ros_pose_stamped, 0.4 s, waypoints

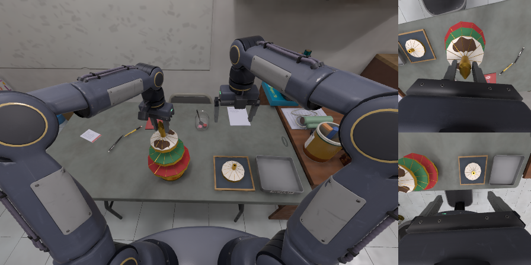R 464 -134 409, 0 0 -100, 0 -100 0, 110. L 494 135 332, 0 0 -100, 30 95 0, 35. Base. Camera 51 -2 802, 66 -2 -75, -3 -100 0
right_pose: {position: {x: 0.4636, y: -0.1336, z: 0.4093}, orientation: {x: 1.000, y: 0.000, z: -0.001, w: 0.000}}
right_gripper: {position: 0.1100}
left_pose: {position: {x: 0.4936, y: 0.1348, z: 0.3316}, orientation: {x: 0.154, y: 0.988, z: 0.000, w: 0.001}}
left_gripper: {position: 0.0355}
base: {forward: 0.0000, left: 0.0000, turn_left: 0.000}

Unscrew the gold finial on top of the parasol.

right_pose: {position: {x: 0.4638, y: -0.1337, z: 0.4092}, orientation: {x: 1.000, y: 0.000, z: -0.001, w: 0.000}}
left_pose: {position: {x: 0.4939, y: 0.1352, z: 0.3318}, orientation: {x: 0.147, y: 0.989, z: 0.000, w: -0.001}}
left_gripper: {position: 0.0000}
base: {forward: 0.0001, left: 0.0001, turn_left: 0.000}
